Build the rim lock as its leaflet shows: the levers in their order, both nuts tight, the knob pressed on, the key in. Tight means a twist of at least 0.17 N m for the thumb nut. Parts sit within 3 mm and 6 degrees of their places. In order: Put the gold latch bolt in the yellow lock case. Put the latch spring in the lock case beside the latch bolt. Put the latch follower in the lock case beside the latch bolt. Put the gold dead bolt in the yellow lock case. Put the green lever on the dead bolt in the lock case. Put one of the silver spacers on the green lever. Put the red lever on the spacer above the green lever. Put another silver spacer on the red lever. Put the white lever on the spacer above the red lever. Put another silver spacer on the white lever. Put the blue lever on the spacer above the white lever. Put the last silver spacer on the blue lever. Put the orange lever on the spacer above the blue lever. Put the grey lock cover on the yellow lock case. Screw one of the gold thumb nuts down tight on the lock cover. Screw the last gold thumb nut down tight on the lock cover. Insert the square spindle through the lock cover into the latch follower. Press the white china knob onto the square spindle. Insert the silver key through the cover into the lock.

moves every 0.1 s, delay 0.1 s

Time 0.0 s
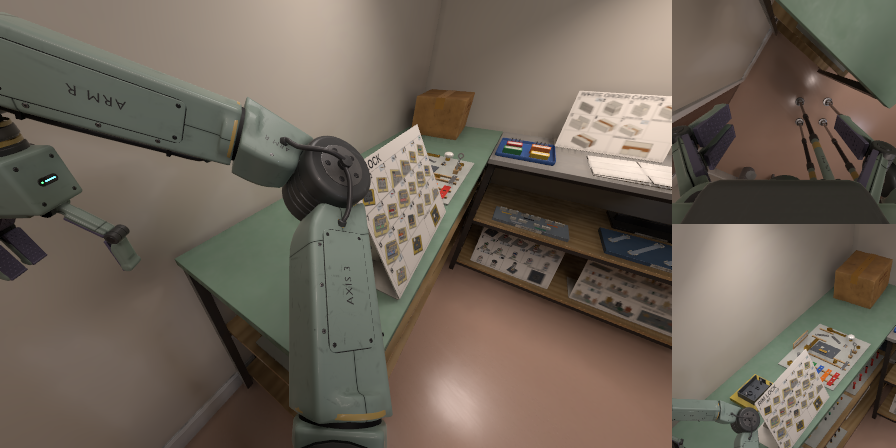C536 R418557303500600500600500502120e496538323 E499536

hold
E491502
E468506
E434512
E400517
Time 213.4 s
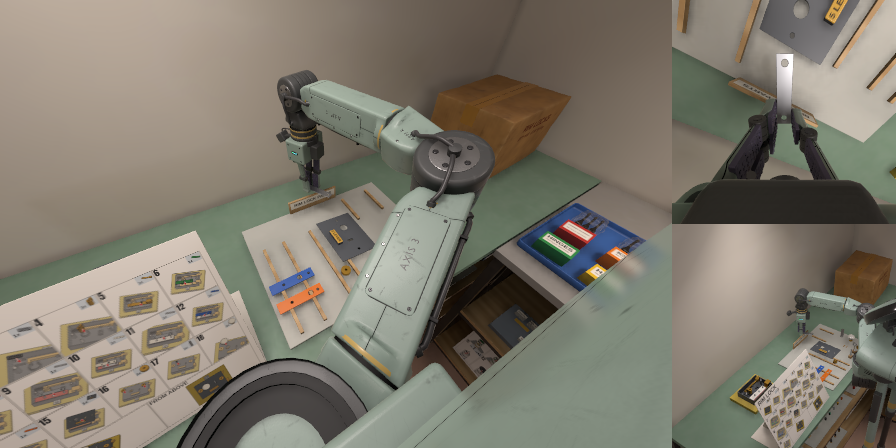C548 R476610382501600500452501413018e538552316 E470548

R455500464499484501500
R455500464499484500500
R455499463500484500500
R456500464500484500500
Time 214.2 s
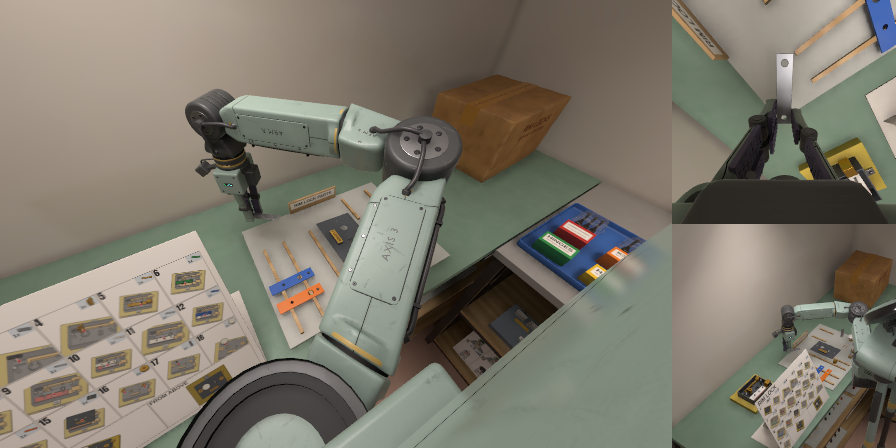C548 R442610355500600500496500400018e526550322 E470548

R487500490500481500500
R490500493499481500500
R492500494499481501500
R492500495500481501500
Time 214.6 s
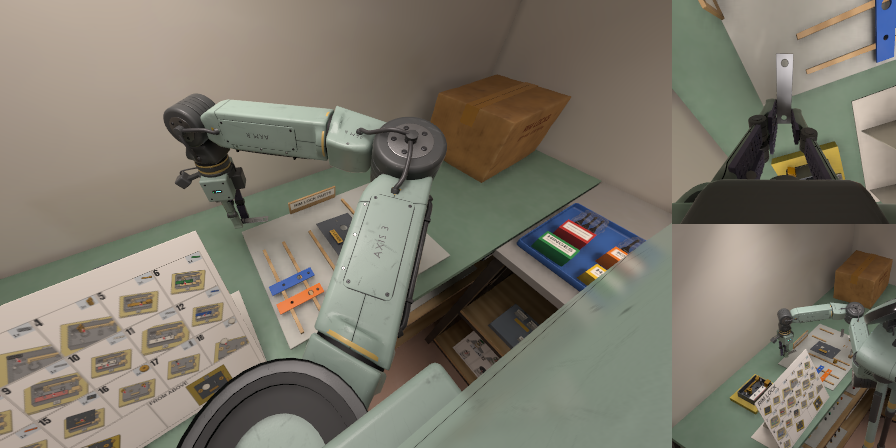C548 R438610351500600499523499403018e524552324 E470548

R492500495500481500500
R492500494500481500500
R492500494500481500500
R493500495500481500500
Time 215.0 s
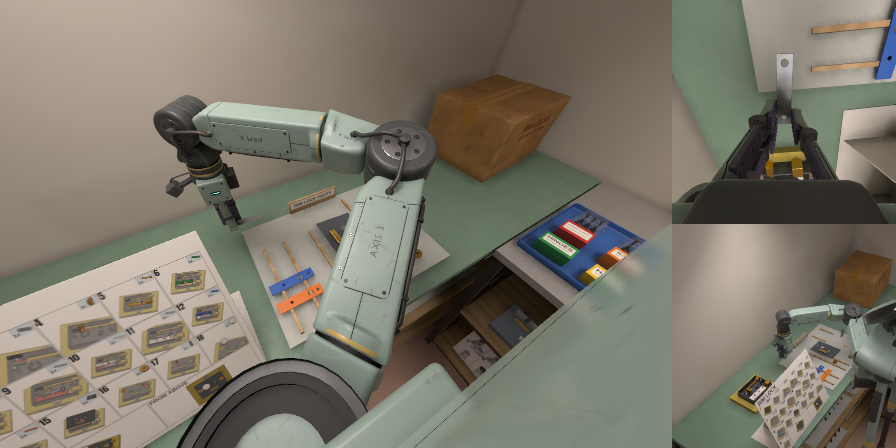C548 R434610349500600500549500413018e522553325 E470548

R492499495500481500500
R492499494500482500500
R492500494500481500500
R492500494500481500500
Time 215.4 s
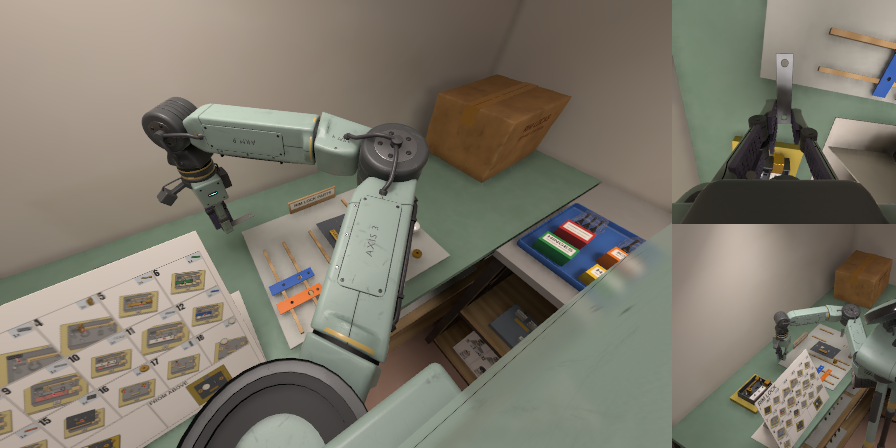C548 R431610347500600500571500429018e519555326 E470548

R492501495500481500500
R492500495500481500500
R492500495500482500500
R492500495500482500500
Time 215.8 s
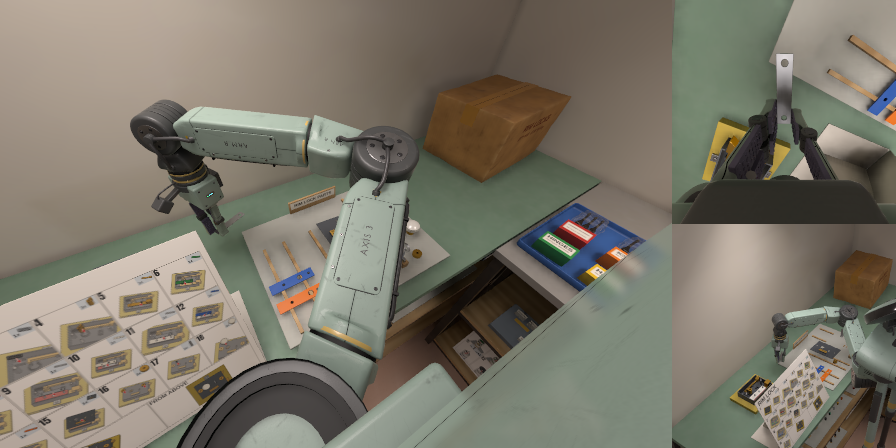C548 R428610344500600500587500451018e516556328 E470548

R492500494500481500500
R492500494500481501500
R492500494500481501500
R493500494500481500500
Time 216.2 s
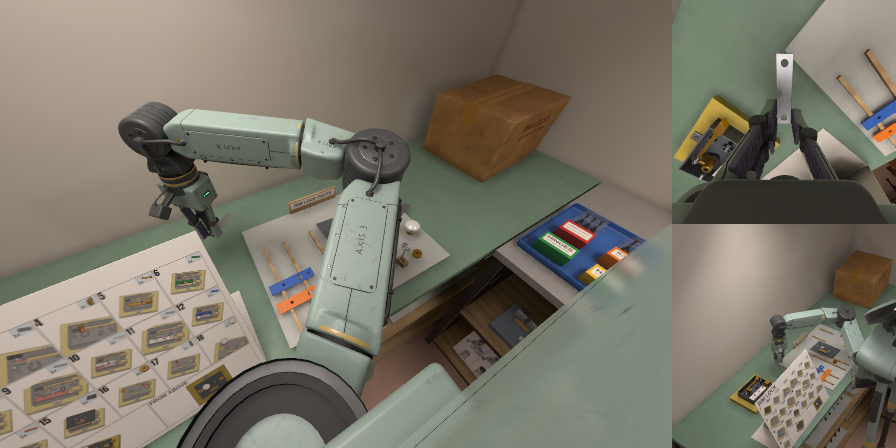C548 R424610342499600500597500476018e514558329 E470548

R492500494500481500500
R492500494500482500500
R492500494500481500500
R492500495500481500500
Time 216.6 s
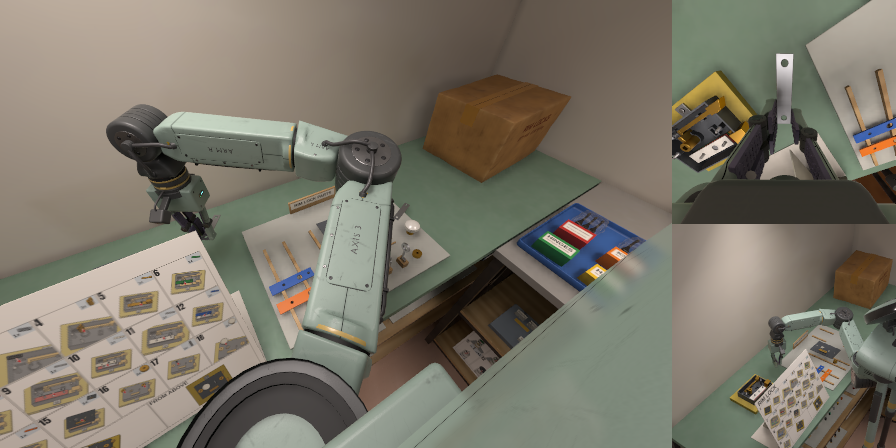C548 R421610340500600499600500504018e511559330 E470548

R492500495500481500500
R492501495500482500500
R492500494501481500500
R492500494501481500500
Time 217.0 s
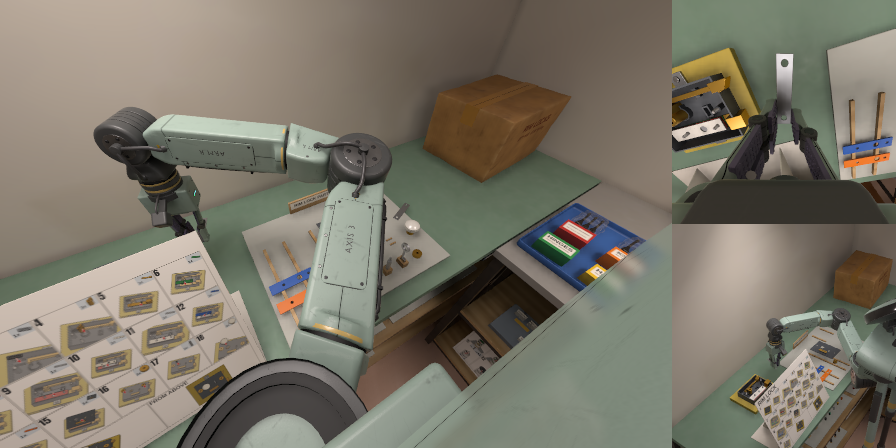C548 R418610337500600500595500530018e507561331 E470548

R492500494500481500500
R492500494499481500500
R492500494500481500500
R493500495500481500500
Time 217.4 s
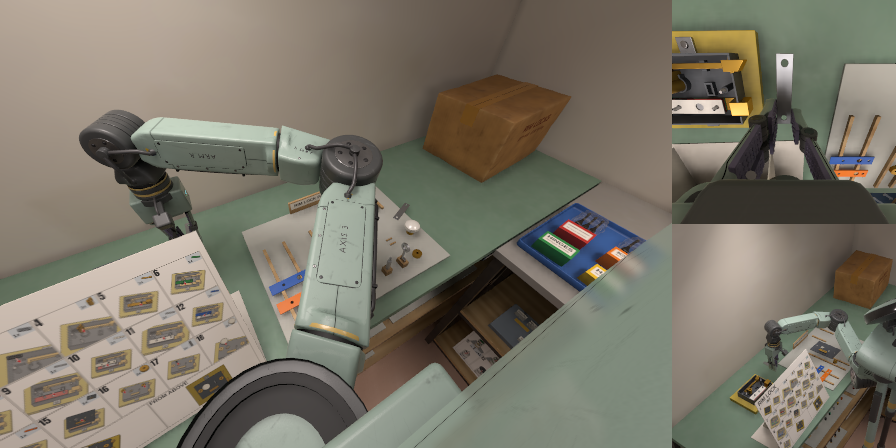C548 R414610335500600500583500556018e504562332 E470548

R493500495500482500500
R492500495500482500500
R491500494500481500500
R492501494500481500500
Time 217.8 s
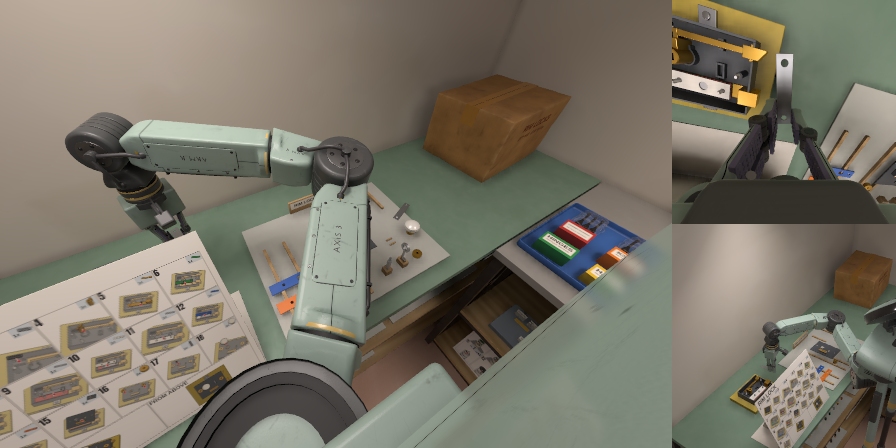C548 R411610333500600500566500575018e500563332 E470548

R492501494500481501500
R492500495500481501500
R492499495500481500500
R492500494500481500500
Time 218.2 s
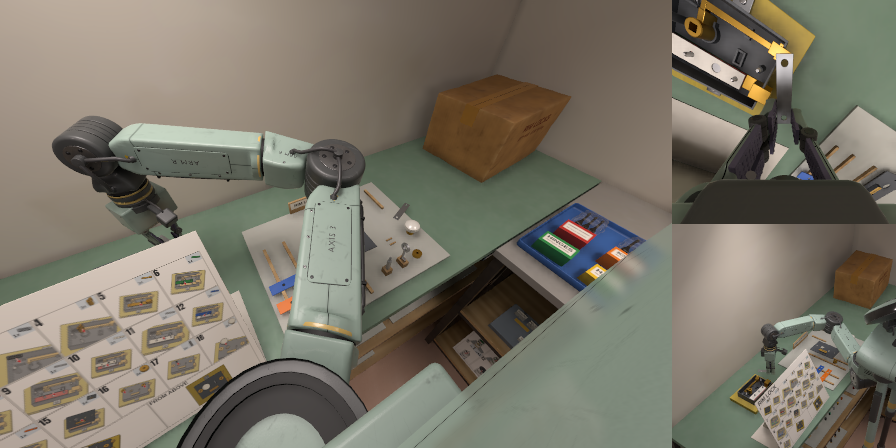C548 R408610330500600499542501591018e497564333 E470548

R492500494501481500500
R492500495501481500500
R492500495500481500500
R492500494500481500500
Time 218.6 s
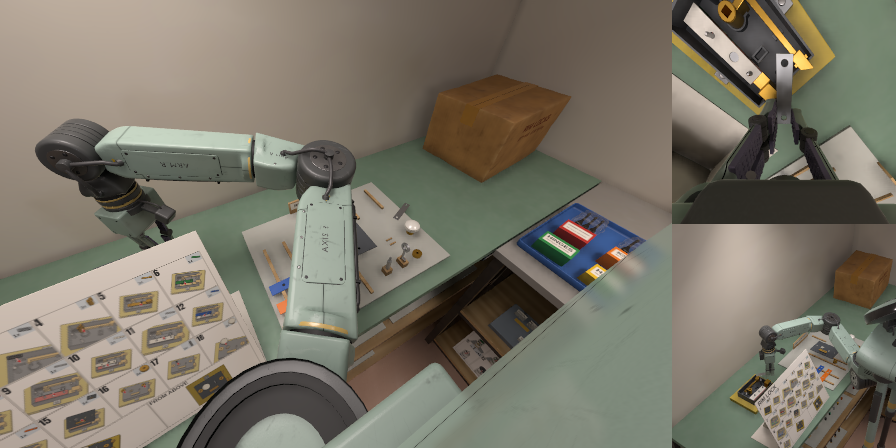C548 R405610328500600500516500599018e493565333 E470548

R492500494500482500500e491508501
R493500495500484500500e484536503
R496501497500490500500e484546504
hold
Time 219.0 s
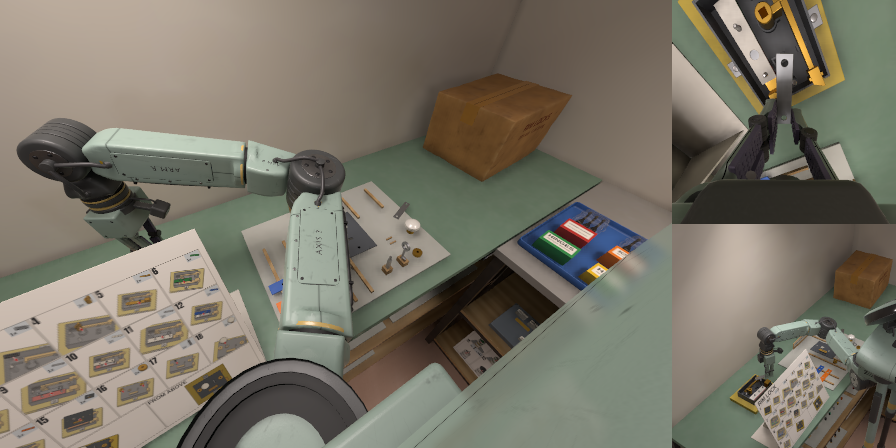C548 R402609326500600500494500600018e488575334 E470548

hold
hold
hold
hold
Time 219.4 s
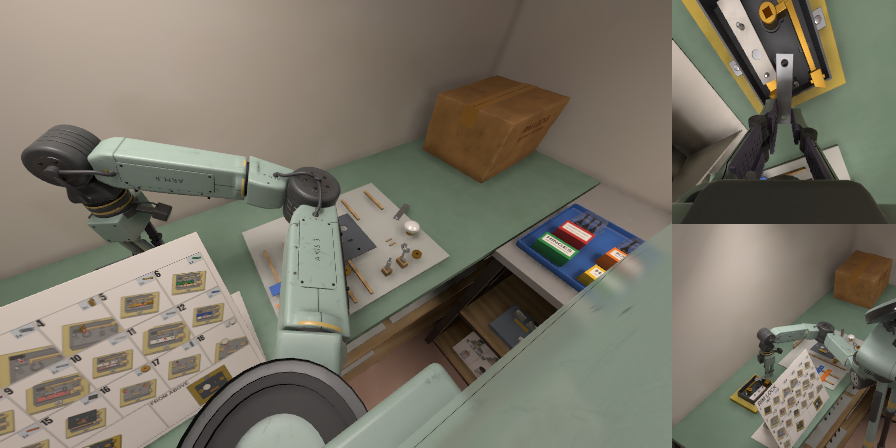C548 R402611326500600500494500600018e487578334 E470548

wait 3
R499500499500502500500
R498500499500505500500e502492500
R497500498500511500500e502484500
R496500497500515500500e502477499
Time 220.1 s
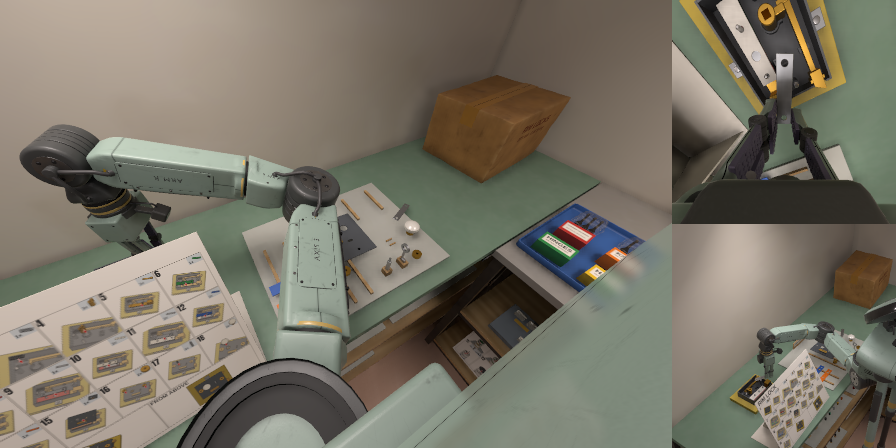C548 R401611326500600500499500600018e488575334 E470548

R494500496500518500500e502471497
R494501497500520500500e501469496
R494499497499520501500
R494499496499520501500
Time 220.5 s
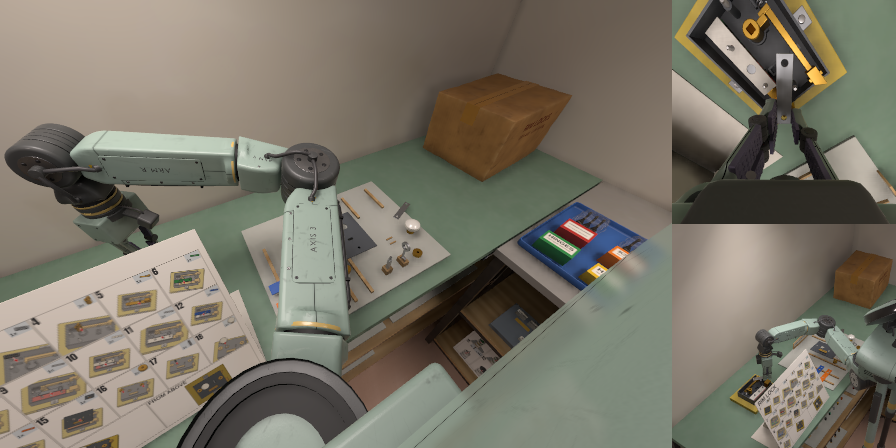C548 R399610324501600501525499597018e488563333 E470548

R494501496500520500500
R493501496500520500500
R493500496500520500500
R494500496500520500500
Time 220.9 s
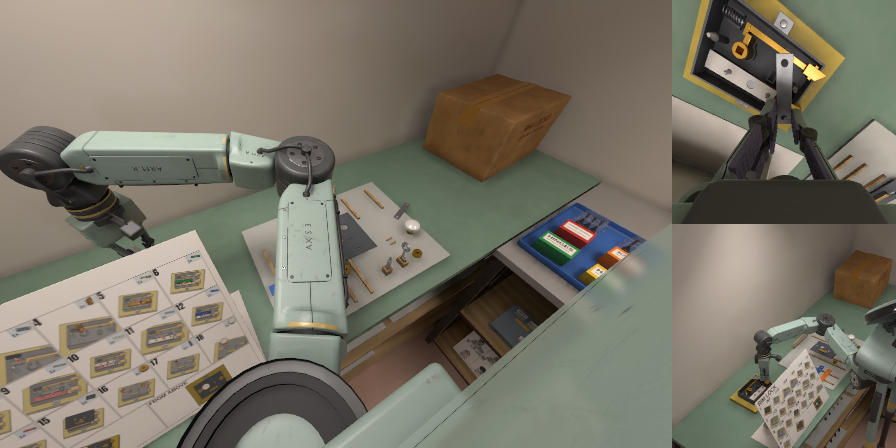C548 R396610323500600500552500586018e485562333 E470548

R494500496500519500500
R494500496500519501500
R493500496500520501500
R494500496500520500500
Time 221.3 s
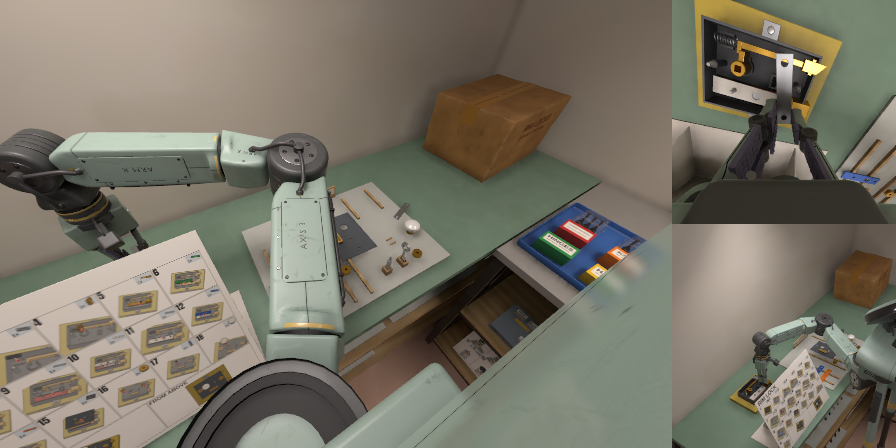C548 R394610321500600500574500568018e483561332 E470548

R494500496500520500500
R494500496500520500500
R494500497500519500500
R494500497500519500500
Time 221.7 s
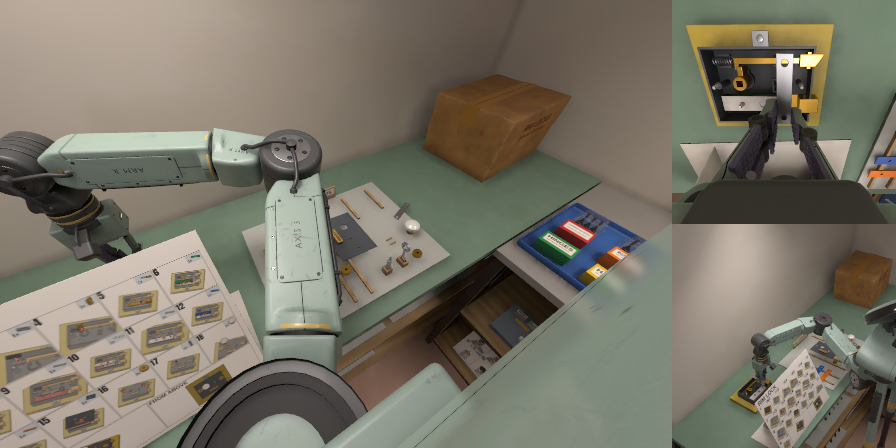C548 R391611319500600500590500543018e480559331 E470548

R494500496500519500500
R493500496500520500500
R493500496500520500500
R494500496500520501500
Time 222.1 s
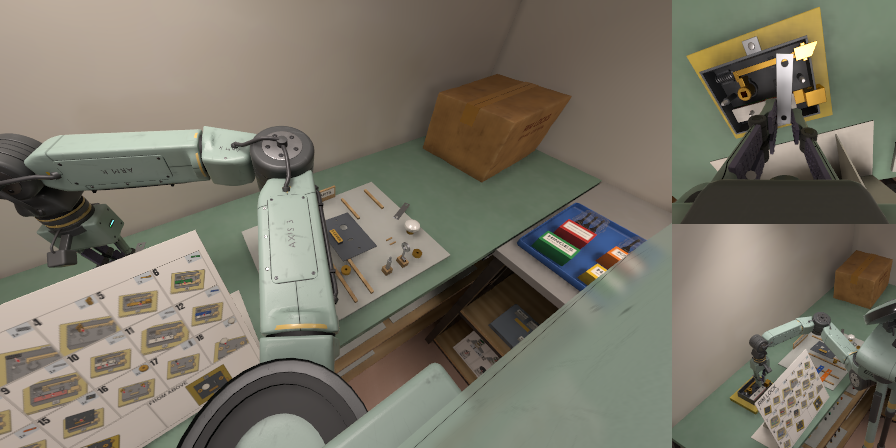C548 R389611318500600500599500517018e477557331 E470548

R494500496500520501500
R494500496500520500500
R493500496500520500500
R494500496500520500500
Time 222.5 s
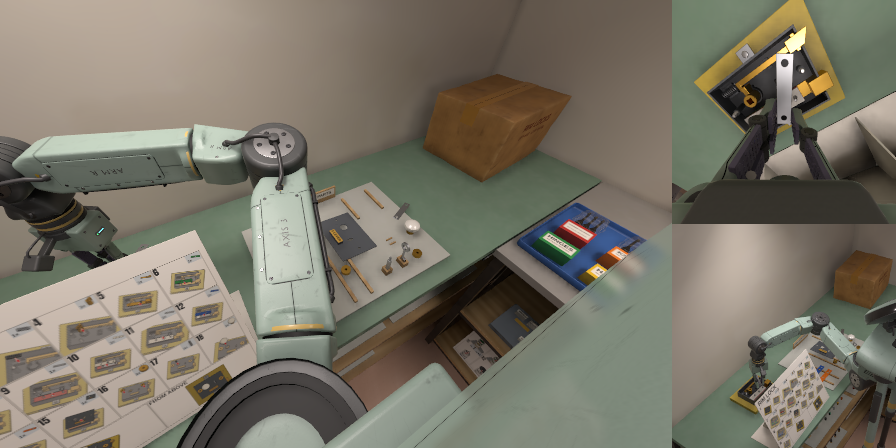C548 R386611316500600500599500488018e475555330 E470548

R494500496500520500500e494500499
R494500496500520500500
R494501497500519500500
R494501497500519500500
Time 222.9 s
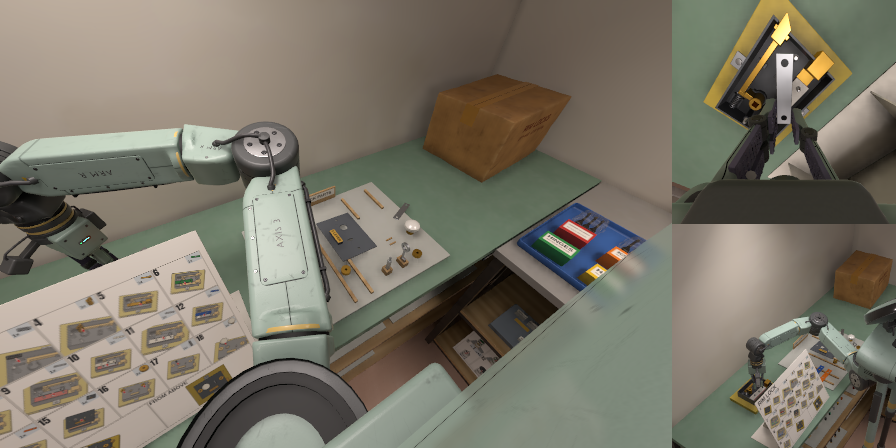C548 R384611315500600500592500460018e472555329 E470548

R494500496500520500500
R494500496500520500500
R494500496500520501500
R494500496500519501500
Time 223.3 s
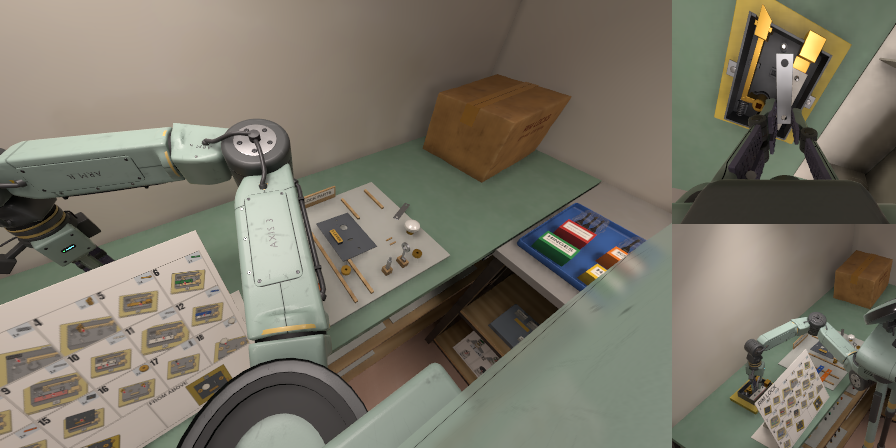C548 R381611313500600500576500435018e470553328 E470548

R494501496500518500500
R494503497500516500500
R495508497500513500500
R497511498500510500500
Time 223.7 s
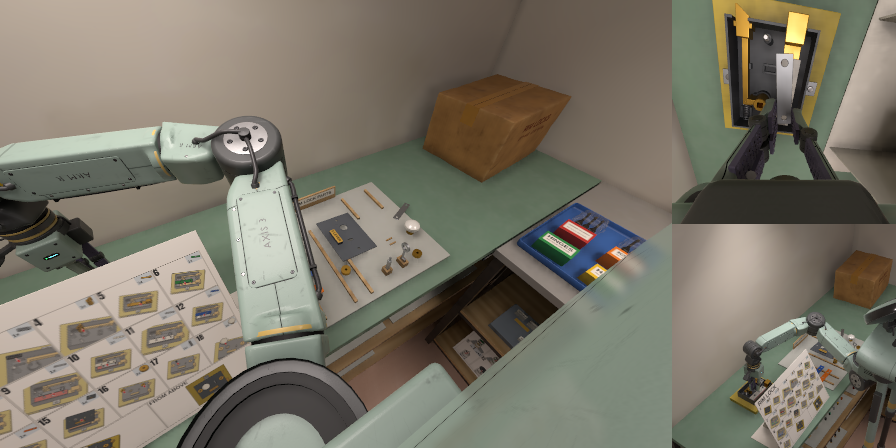C548 R379612312500600500558501419018e468552327 E470548

R498510498500506500500
R498506499
hold
R500501500
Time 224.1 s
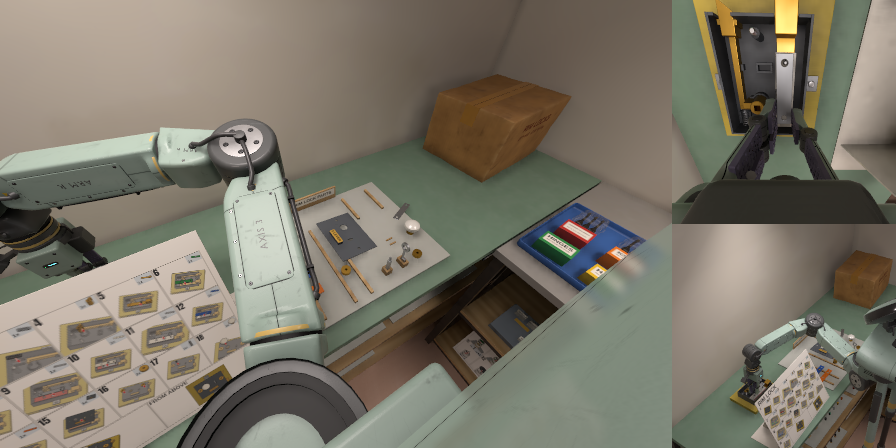C548 R378616311500600500552500415018e467554327 E470548

hold
R500500500500501500500
hold
hold
R500501500
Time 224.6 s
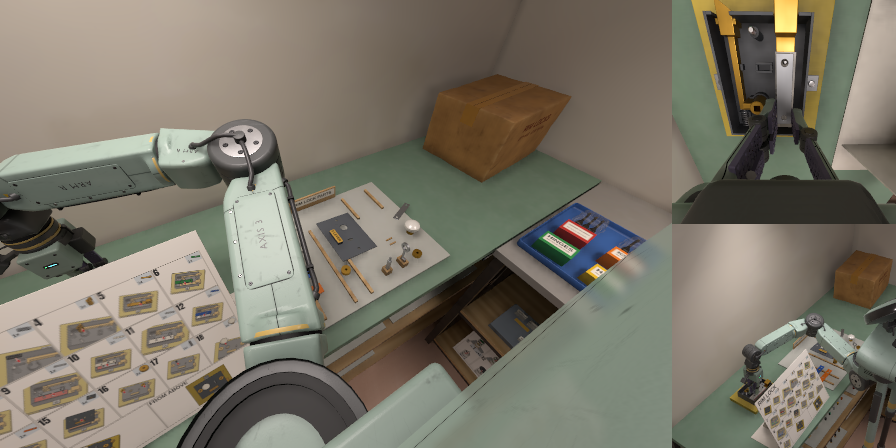C548 R378616311500600500551500414018e467554327 E470548

R500502500
R500504500
R500506500
R500507500
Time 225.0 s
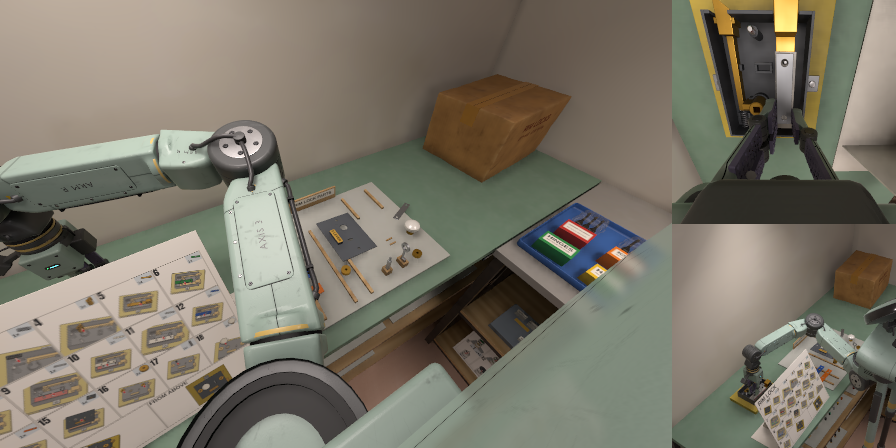C548 R378617311500600500551500414018e467554328 E470548

R500507500
R500506499500501500500
R500505499
R500504500
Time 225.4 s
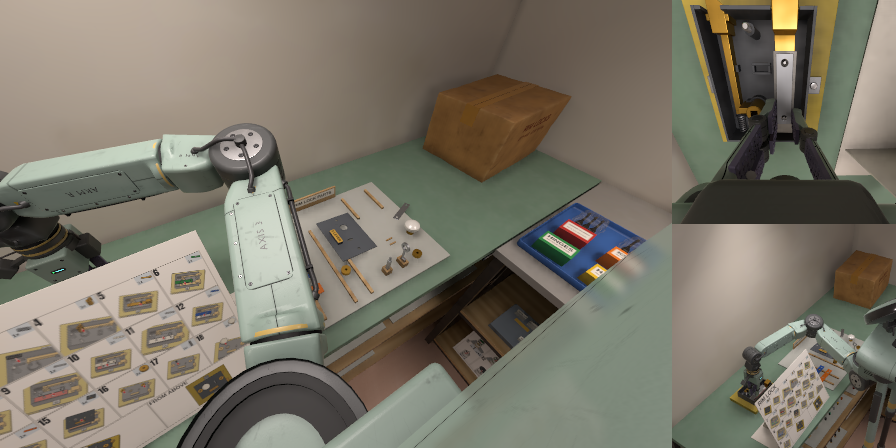C548 R378620311500600500551500414018e467555328 E470548

R500503500
R500502500
hold
hold
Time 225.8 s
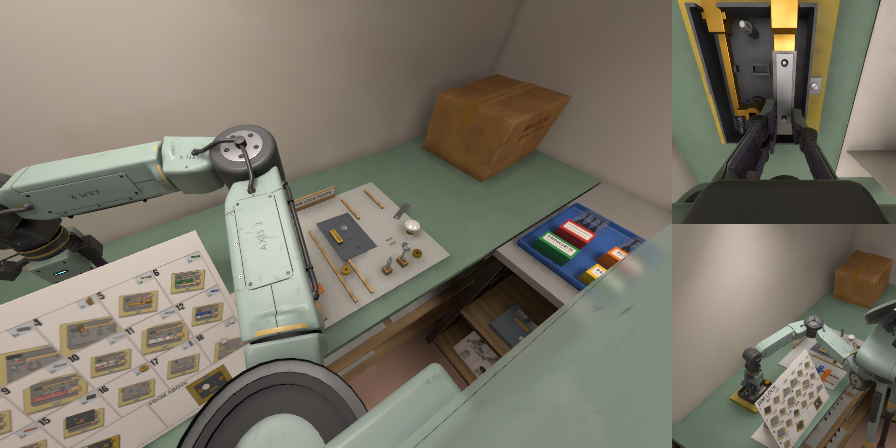C548 R378621311500600500551500414018e467556328 E470548

hold
hold
R500500500500500500514
R500500500500500500504
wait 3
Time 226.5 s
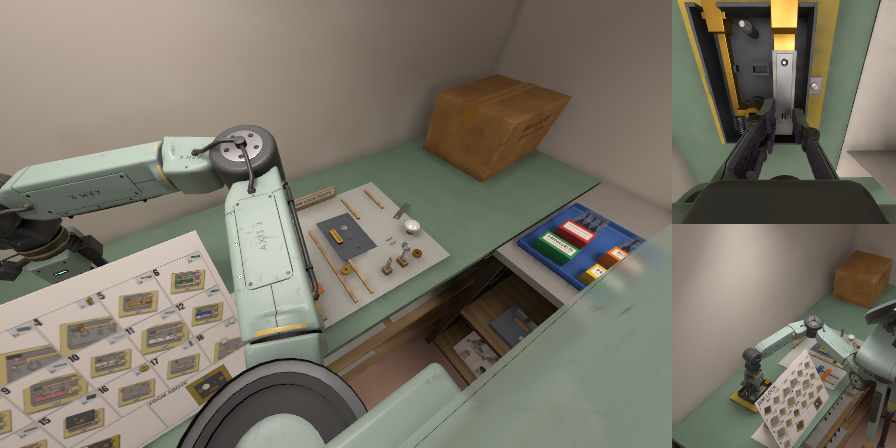C548 R378621311500600500551500414022e467556328 E470548

hold
R500497500
R501493500
R503485501
R507480504
R515478509
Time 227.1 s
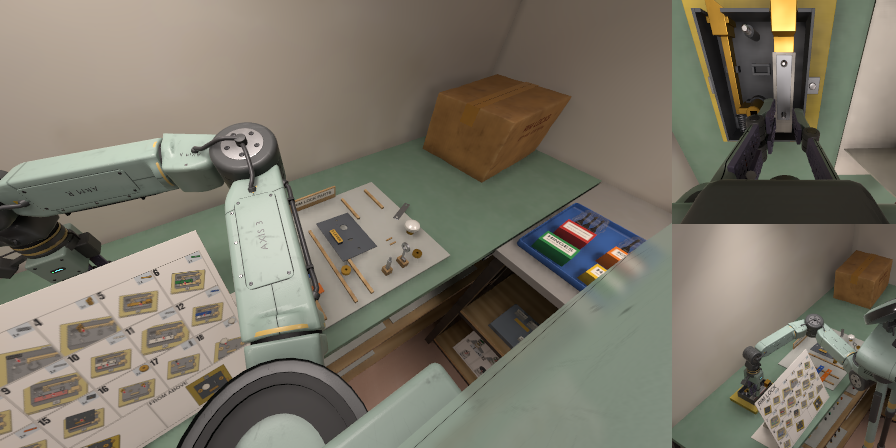C548 R379617311500600500551500414022e468553328 E470548

R525481515500500500505
R535487520
R543494525500500500503
R547499526
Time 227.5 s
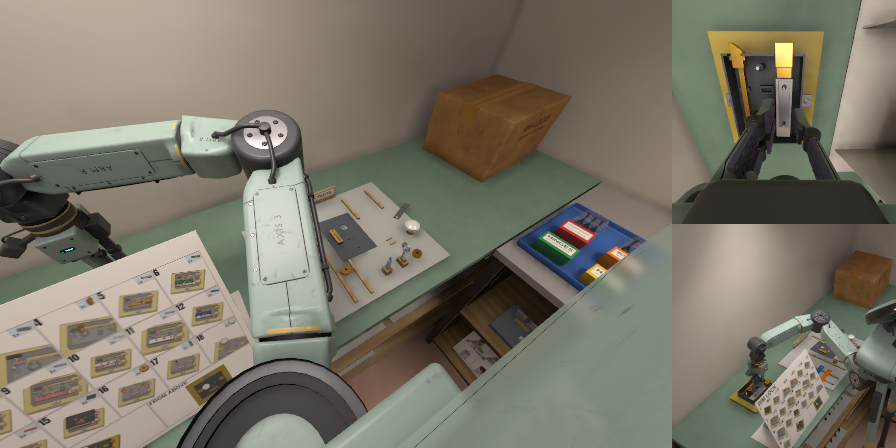C548 R390610318499600501551501414027e483550329 E470548

R549502526
R549502526
R549501526500500499504
R549501526
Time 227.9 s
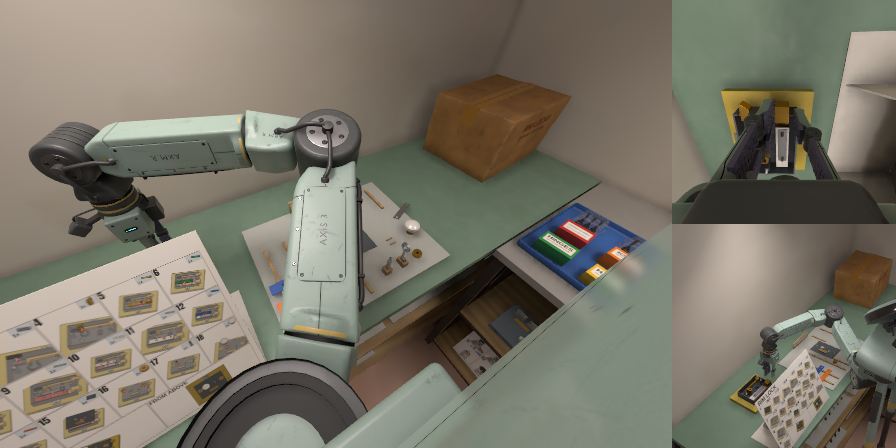C548 R410610329499600501551501414025e504551329 E470548

R550500527500500499506
R550500527
R548501525
R547502523
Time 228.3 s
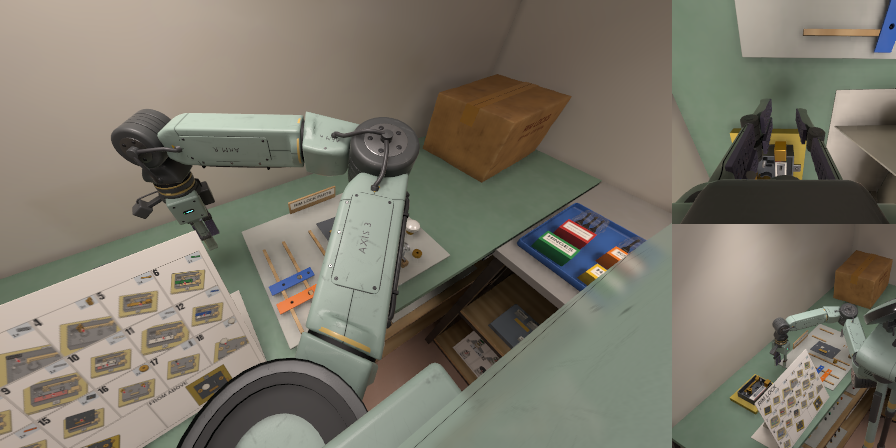C548 R431610340499600501551501414031e523553325 E470548

R546503518500500499503
R544505504
R540506490
R537508479
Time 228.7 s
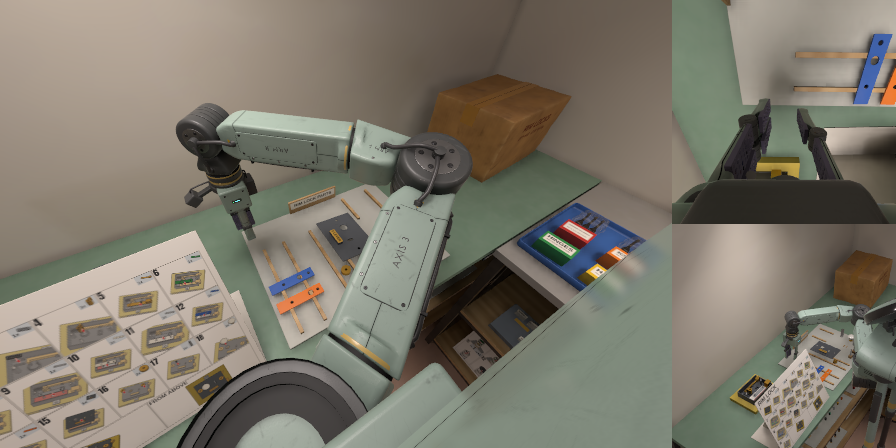C548 R450612344500600501551501414034e538556317 E470548

R536509473
R535510470
R534509470499500500505
R533510471
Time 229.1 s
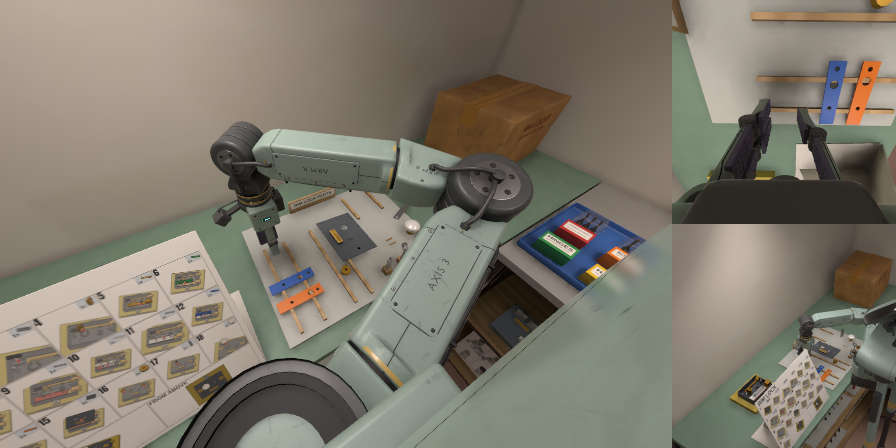C548 R465616333500600501551501414034e553558306 E470548

R531511474
R523513481500500499497
R514514488
R506513495499500500500
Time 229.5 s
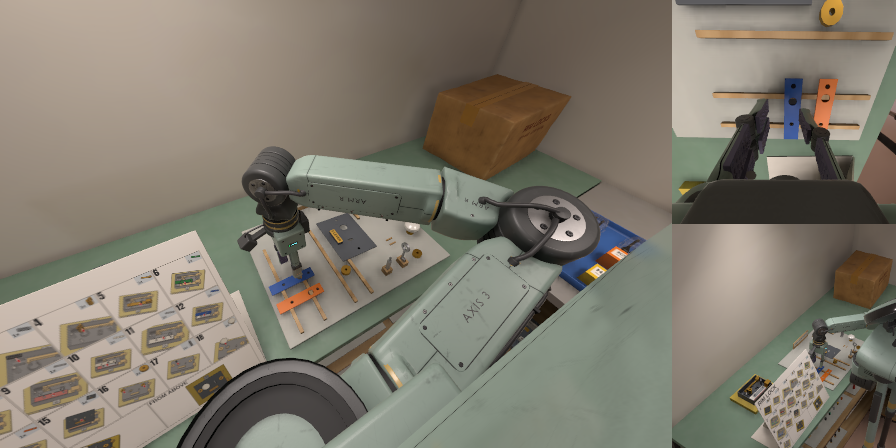C548 R476620324500600501551501414037e563561296 E470548

R502510499
hold
hold
hold
